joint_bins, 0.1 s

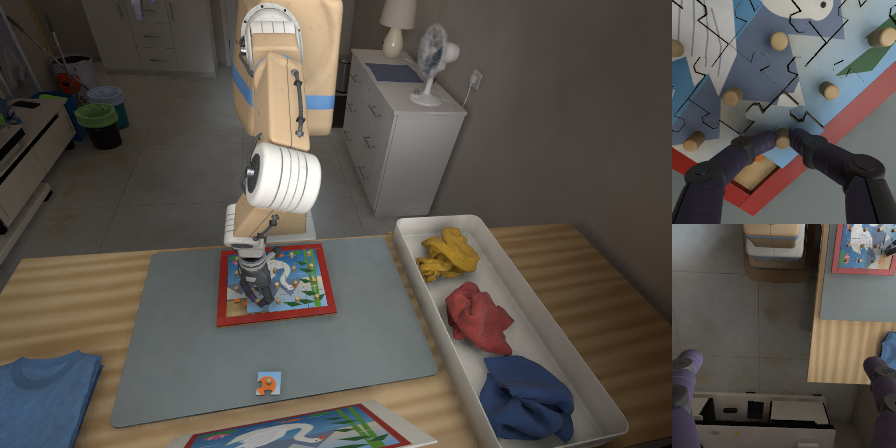R joints 164 -19 -132 72 7 83 147, 279 54 616, 0 0 -100, 0 100 0, 126, tips 0 -74 146, 0 74 147. L joints -3 77 -67 111 -25 -34 53, 87 445 48, -2 2 -100, -70 71 3, 7, tips 0 11 146, 0 -13 146. Torso joints 669. Base. Camera 59 970 805, -21 -71 -68, -98 19 10

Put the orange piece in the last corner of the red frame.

128 128 128 128 128 128 128 255 128 128 128 128 128 128 128 128 128 127 128 128 128 0 128 128 128 128 128 128 128 128 128 128
